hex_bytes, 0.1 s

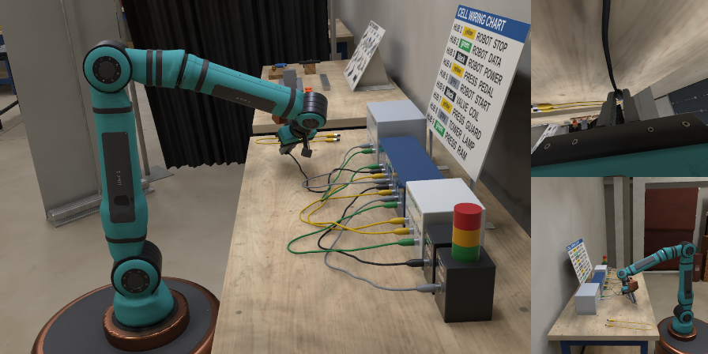R 16 560 1629, -35 69 63, -87 0 -49, 13. Base. Camera 608, -3 37 93, 100 8 0

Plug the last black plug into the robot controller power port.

7CA7D082189680188FFF3800800800
